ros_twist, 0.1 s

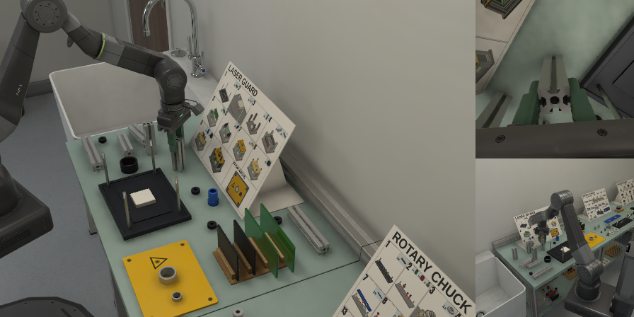R 533 -262 970, 0 0 -100, -95 -31 0, 30. Base. Camera -377 -1413 1923, 59 58 -57, 70 -72 -1

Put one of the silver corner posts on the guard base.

twist: {linear: {x: -0.002, y: -0.004, z: 0.110}, angular: {x: 0.00, y: 0.00, z: 0.00}}
gripper: {position: 0.000}
cmd_vel: {linear: {x: 0.000, y: 0.000}, angular: {z: 0.00}}
